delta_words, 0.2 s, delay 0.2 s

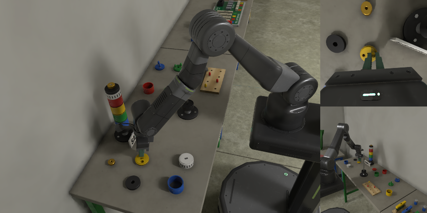R -166 876 663, -17 98 -2, -12 0 99, 11. Base. Camera 911, -7 69 72, 99 10 0

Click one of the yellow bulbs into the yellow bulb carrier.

R left 1 down 2 open 15 B500500500
